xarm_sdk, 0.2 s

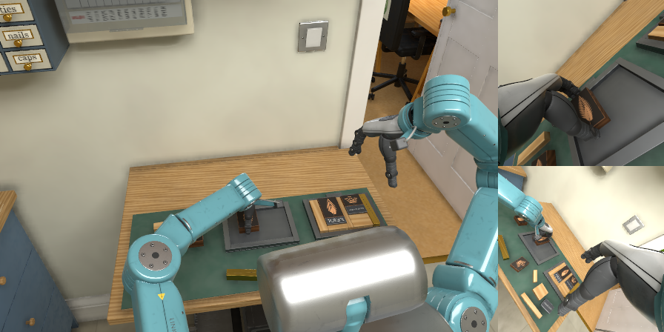R 386 -270 1213, 0 0 -100, 100 0 0, 96, tips 15 -12 123, 21 106 124, 4 106 125. L 627 -87 922, 0 0 -100, -95 32 0, 74, tips 15 -2 125, 21 -91 126, 4 -91 125. Camera -67 227 1729, 70 -33 -63, -45 -89 -3
right.set_servo_cartesian([385.7, -269.6, 1213.0, -180.0, 0.0, 90.0])
right.set_gripper_position(850)
right.move_thumb(15.0, -11.9, 123.1)
right.move_index(21.2, 105.6, 124.3)
right.move_middle(4.0, 106.1, 125.3)
left.set_servo_cartesian([626.6, -87.0, 921.8, 179.9, -0.1, -108.8])
left.set_gripper_position(651)
left.move_thumb(14.6, -2.4, 125.0)
left.move_index(20.6, -90.7, 125.5)
left.move_middle(3.9, -91.1, 125.1)

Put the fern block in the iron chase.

left.set_servo_cartesian([626.5, -88.0, 922.6, 179.9, -0.1, -108.8])
left.set_gripper_position(519)
left.move_thumb(15.3, -32.4, 123.1)
left.move_index(20.5, -71.7, 124.8)
left.move_middle(4.1, -80.5, 124.1)
